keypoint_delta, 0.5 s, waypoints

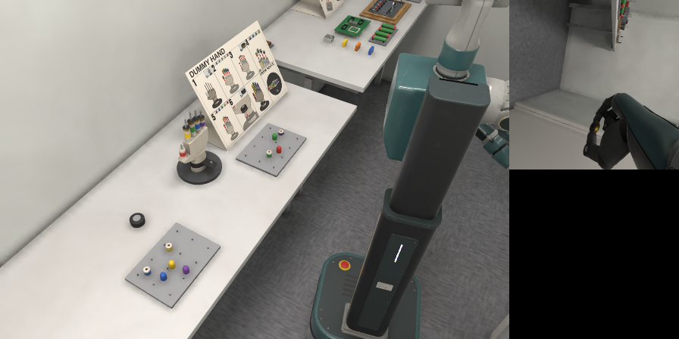R 766 940 1222, 86 50 -3, 4 -1 100, 7, tips 18 30 107, 18 61 108, 7 44 65, -10 42 58, -21 41 52. Base. Camera 1809, 0 71 70, 100 0 0

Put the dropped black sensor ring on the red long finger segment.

R500450501500500505500500491t500502499i501495498m500500500r500499501l500500500 B500500500
